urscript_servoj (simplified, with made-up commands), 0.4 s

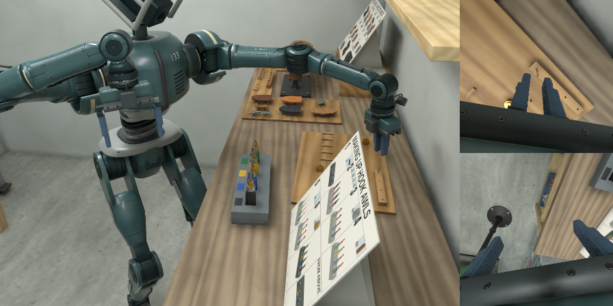R joints 115 50 -86 107 -74 103 -106, 428 -217 1115, 14 0 -99, 26 97 4, 110. L joints 95 41 -105 37 94 -84 -109, 599 489 924, 3 13 -99, 97 -25 -1, 20. Torso joints 357. Base. Camera 1298 -543 1565, -72 49 -48, 57 82 -2
right: servoj([2.0061, 0.8795, -1.4942, 1.8633, -1.2996, 1.8037, -1.8563])
right: rq_move(0)
left: servoj([1.6554, 0.7151, -1.8325, 0.6512, 1.6406, -1.4585, -1.8954])
left: rq_move(209)
set_torso([0.357])
set_base([0.000, 0.000, 0.0000])

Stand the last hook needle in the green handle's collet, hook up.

right: servoj([1.9965, 0.8857, -1.4986, 1.8760, -1.3078, 1.7924, -1.8530])
left: servoj([1.5870, 0.6984, -1.8344, 0.6355, 1.6491, -1.3924, -1.8851])
set_torso([0.363])
set_base([0.000, 0.000, -0.0001])
